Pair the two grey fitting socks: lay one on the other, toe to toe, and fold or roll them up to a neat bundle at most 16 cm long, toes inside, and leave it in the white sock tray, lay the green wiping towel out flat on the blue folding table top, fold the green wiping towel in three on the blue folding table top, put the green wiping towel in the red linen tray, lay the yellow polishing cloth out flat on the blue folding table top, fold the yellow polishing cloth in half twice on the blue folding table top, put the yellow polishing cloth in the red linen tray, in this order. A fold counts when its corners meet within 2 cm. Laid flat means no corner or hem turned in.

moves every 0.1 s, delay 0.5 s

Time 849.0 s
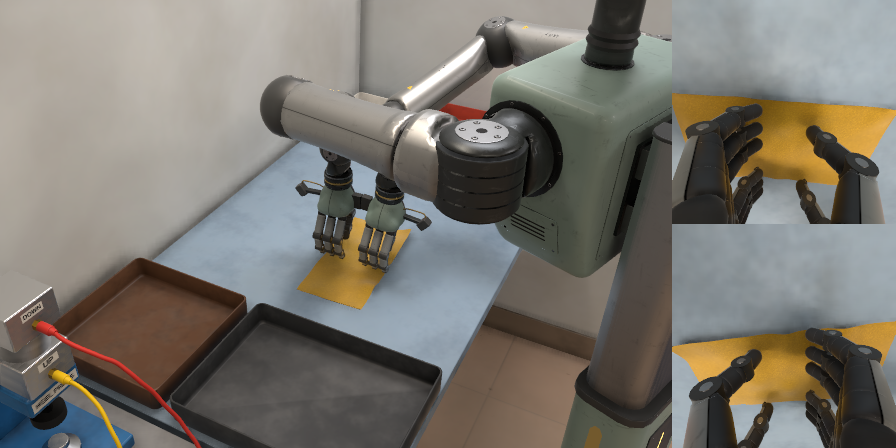C535 R522730548494600503455500411050t500465645i523533646m500533647r477533647e579626584 L498729559500600499545501590050t500535645i523467646m500467646r477467647e481621498

hold
R501500499
R501501499 L501500499
R501501499 L501501499
R500502499 L500502499
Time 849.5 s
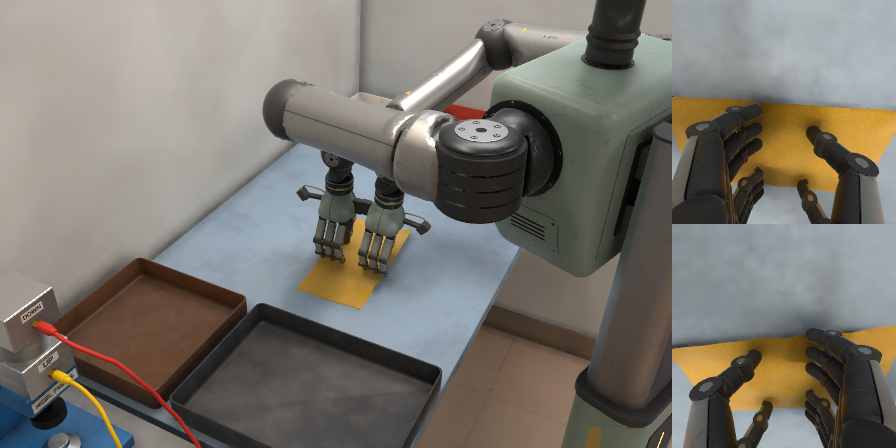C535 R522732548494600503456500410050t500465645i523533646m500533647r477533647e579627584 L498731559499600499545501589050t500535645i523467646m500467646r477467647e481622498

R500502499 L500502499
R501502499 L501502499
R501502500 L501502500
R501502500t500501500
Ri500501501
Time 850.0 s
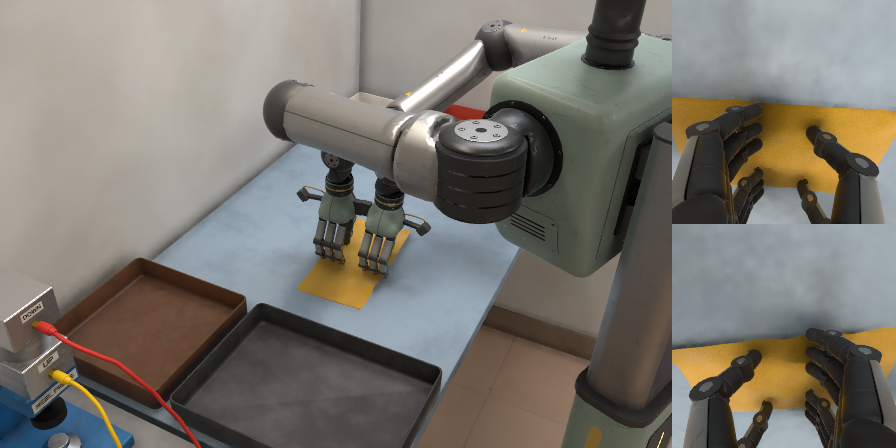C535 R522733548494600503456500410050t500465645i523533646m500533647r477533647e579627584 L498732559499600499545501589050t500535645i523467646m500467646r477467647e481622498

L500501499
hold
Li500500501
hold
L500502499m500500501
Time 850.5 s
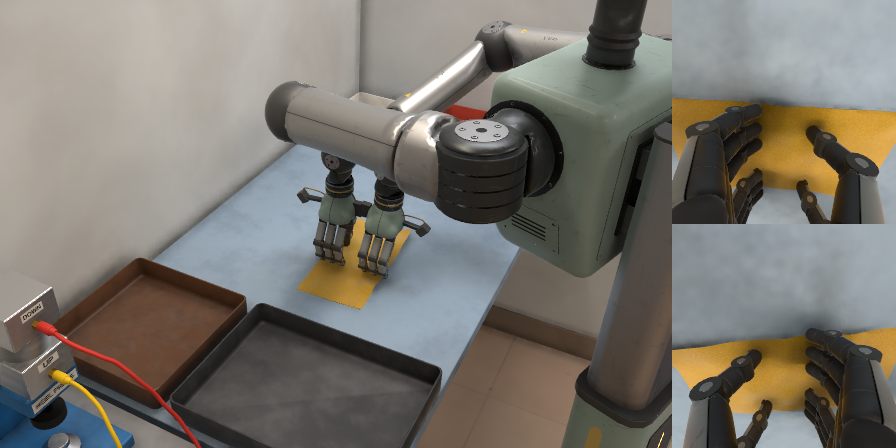C535 R522733548494600502456500410050t500465645i523533646m500533647r477533647e579627583 L498733559499600499545501589050t500535645i523467647m500467646r477467647e482623498

hold
Rt500501500
hold
Rt500502500i500502501
Lt500500501
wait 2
L500502499m500499500
Le498510496
Le498516495
Ri500502502
L500501499e500508498
R500501500t500500499 L501500499
R501500500t500499500 L501499499t500500499
R501499499500500499500t500499500i500503501 L500498499
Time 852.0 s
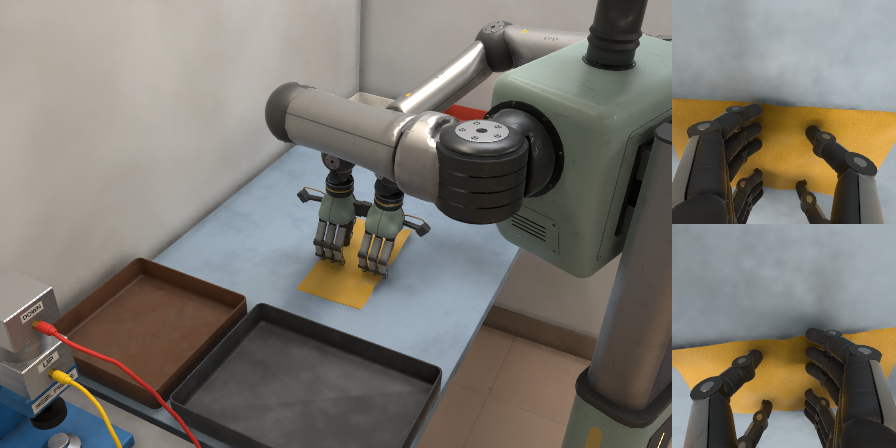C535 R522733548494600502456500410049t500466645i523533646m500533647r477533647e579628584 L498733559499600499545501589050t500534645i523467647m500467647r477467647e481626497

R502500499499501498500 L500498499500499500500i500500499
R503500498499501498500i500502500 L500498500m500501500
R504500499500500498500 L500499500
R503500499500500499500i500501499
Ri500500499
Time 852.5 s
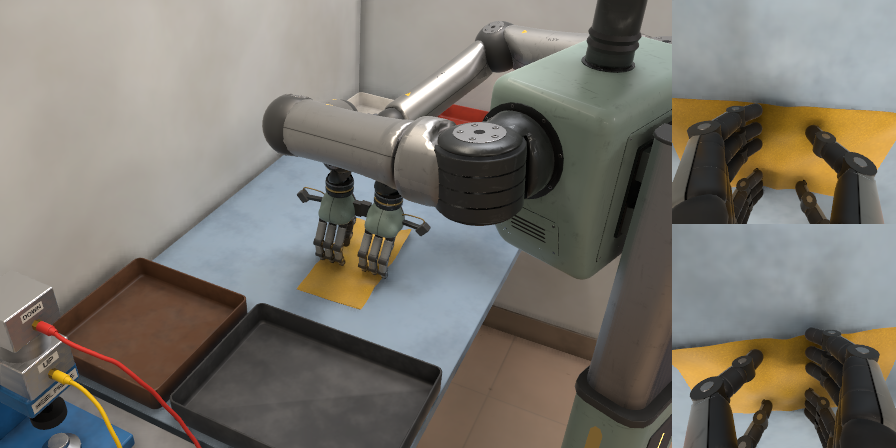C535 R522733548495600502456499410049t500466645i523533648m500533647r477533647e579627584 L498732559499600499545501589050t500534645i523467647m500467647r477467647e480627496

Ri500499499
hold
Ri500499500 L500499499
Ri500499500 L500500499
R500500500 L500501499
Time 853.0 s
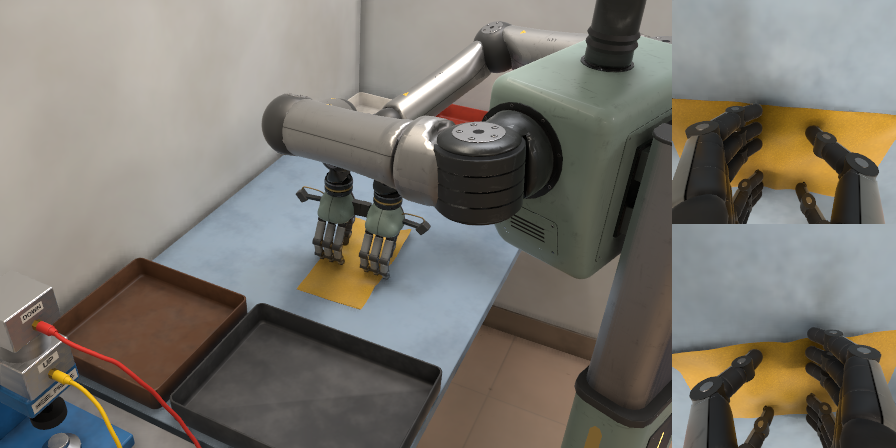C535 R523733547498600500455499411049t500466645i523535647m500533647r477533647e579628583 L497732559499600499545501589050t500534645i523467646m500467647r477467647e481627497

R500501500 L501502499
R501502499 L501502499
R501503499 L501503499
hold
Rm500501500
Lt500501501i500500501
Lm500500501
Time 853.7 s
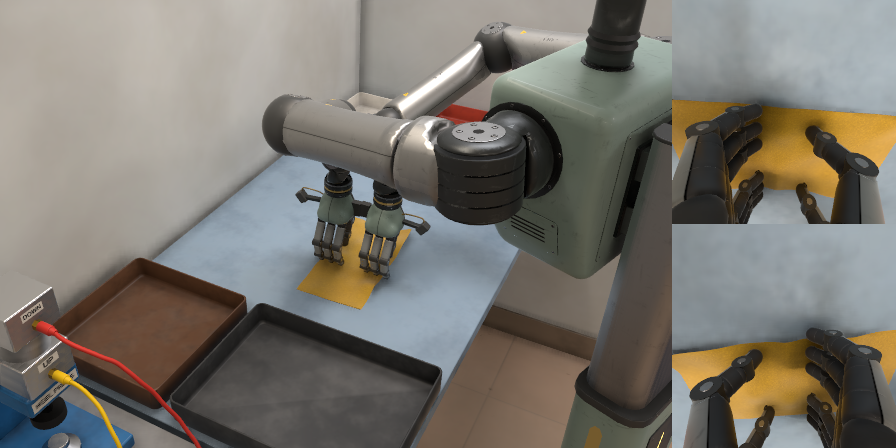C535 R523733547498600501455500411049t500466645i523533647m500533647r477533647e579628583 L497733559499600499545501590049t500534645i523467646m500467646r477467647e481627497

hold
L501502499
hold
R501502500
Rt500500501
Rm500502501
Ri500499500
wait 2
Rm500501500 Lt500502500i500499499m500500499
Ri500501500
Rt500499500
R501502499500500499500
R501502499499500499500 Li500500501m500500501
hold
